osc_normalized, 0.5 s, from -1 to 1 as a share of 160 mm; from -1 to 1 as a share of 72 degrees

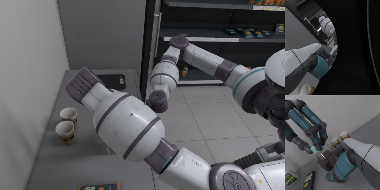R 816 -57 972, 47 77 -43, 86 -52 1, 59, tips 23 18 154, 30 96 154, 6 97 154. L 817 -52 1073, 0 0 -100, 50 86 0, 21, tips 29 -34 153, 31 -77 154, 5 -74 154. Camera 815 487 1618, -15 -77 -62, -99 13 7

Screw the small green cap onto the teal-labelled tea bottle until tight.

[0.001, -0.008, 0.000, 0.000, 0.000, 0.000, 0.26, -0.010, -0.026, 0.013, 0.002, 0.023, 0.010, 0.003, 0.008, 0.004, 0.000, -0.002, -0.001, -0.005, 0.000, 0.021, 0.89, 0.005, 0.024, 0.012, 0.001, -0.018, 0.008, -0.001, -0.007, 0.008]
